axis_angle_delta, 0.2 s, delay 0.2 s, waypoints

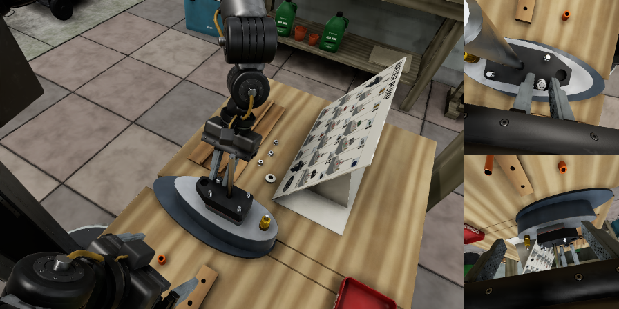R 466 -7 992, 17 56 -81, -96 29 0, 110. L 481 212 946, -7 -43 -90, -99 17 0, 22. Base. Camera 602 -128 1468, -18 61 -77, 94 34 5

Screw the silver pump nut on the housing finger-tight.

right position: 0.0 0.1 0.0; rotation: -0.60 -0.68 0.41 0.2
left rotation: -0.01 0.00 1.00 16.8
base: 0.0 0.0 0.0
